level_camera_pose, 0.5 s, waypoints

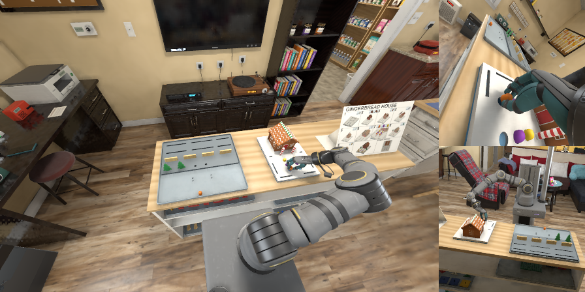R 385 672 424, -20 98 8, -92 -22 33, 10, tips 12 27 104, 20 50 105, 5 49 105. Base. Camera 1554, 0 76 65, 100 0 0
R596668356480598508408478533010t500500500i500500500m500500500 B500500500

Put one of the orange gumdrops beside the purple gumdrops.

R597670356485599506407484533000t500509497i499496499m500495498
